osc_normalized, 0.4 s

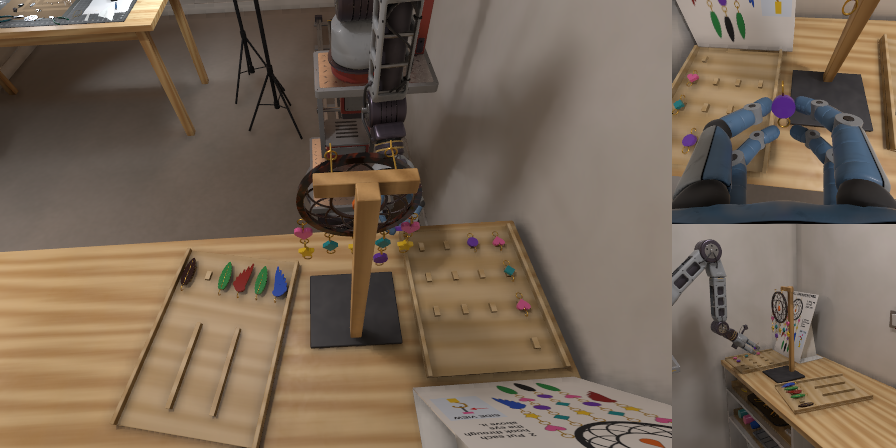R 756 39 947, 77 8 -63, 10 -99 1, 22, tips 18 -19 147, 18 19 147, -18 15 145, -18 -13 145. Base. Camera 1146 -105 1551, -56 1 -83, 6 100 -2

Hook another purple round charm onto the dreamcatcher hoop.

[0.069, -0.316, 0.128, 0.021, -0.370, -0.037, 0.89, 0.000, -0.010, 0.002, 0.000, 0.022, 0.006, 0.000, 0.017, 0.007, 0.000, -0.028, 0.007, 0.000, 0.000, 0.000]
